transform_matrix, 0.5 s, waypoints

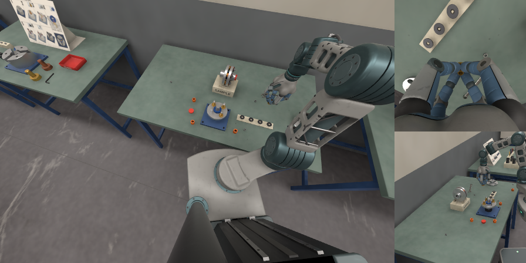R 414 -284 110, 0 -1 -100, 92 -39 1, 8, tips 0 -12 157, 14 0 157, 0 15 157, -14 0 157. Base. Camera 0 158 685, 42 -4 -91, -9 -100 0
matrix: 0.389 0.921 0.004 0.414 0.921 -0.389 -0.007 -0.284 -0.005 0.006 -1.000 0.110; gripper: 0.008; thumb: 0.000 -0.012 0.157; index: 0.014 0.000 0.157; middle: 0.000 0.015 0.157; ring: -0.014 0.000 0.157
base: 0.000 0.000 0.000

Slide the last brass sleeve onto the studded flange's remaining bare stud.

matrix: 0.387 0.922 -0.002 0.397 0.922 -0.387 0.001 -0.096 0.001 -0.002 -1.000 0.153; gripper: 0.000; thumb: 0.000 -0.005 0.153; index: 0.003 0.000 0.152; middle: 0.000 0.004 0.152; ring: -0.003 0.000 0.152
